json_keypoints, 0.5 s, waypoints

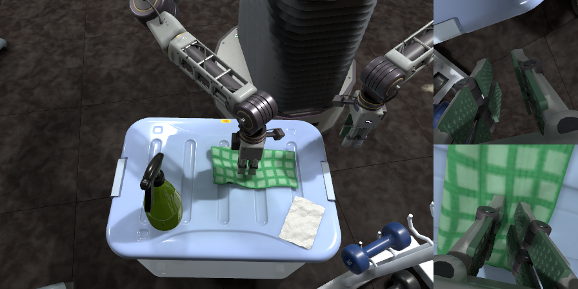R 579 -302 423, -1 -1 -100, 98 -21 -1, 15. L 551 7 451, 0 0 -100, -98 21 0, 25. Camera 1094 -486 1276, -57 11 -81, 17 98 1
{"right": {"points": [580.3, -300.2, 542.8, 562.3, -297.8, 423.0, 596.0, -305.2, 422.7]}, "left": {"points": [551.6, 6.7, 571.5, 529.6, 11.3, 451.5, 573.3, 1.9, 451.4]}}

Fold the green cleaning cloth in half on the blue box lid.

{"right": {"points": [579.6, -301.4, 525.9, 562.2, -298.7, 406.0, 595.9, -306.1, 405.9]}, "left": {"points": [551.4, 6.7, 571.6, 529.4, 11.3, 451.7, 573.1, 1.9, 451.6]}}
